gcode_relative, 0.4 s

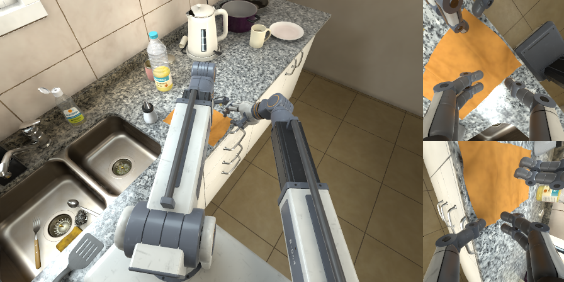R 542 339 942, 1 70 -71, 3 71 70, 24, tips 0 -21 145, 12 20 147, -12 20 146. L 441 385 962, 2 1 -100, -72 -70 -2, 35, tips 0 28 145, 12 -25 147, -12 -25 147. Camera 19 44 1634, 46 34 -82, 60 -80 0

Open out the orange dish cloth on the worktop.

T1 G91 G1 X-1.0 Y-5.0 Z9.8 A-6.7 B5.3 C-10.9 S28.6
T2 G91 G1 X3.6 Y31.4 Z6.9 A-0.1 B0.6 C-6.0 S28.1
T2 M100 (thumb) 0.0 -1.9 -0.1
T2 M100 (middle) 0.0 0.3 0.0
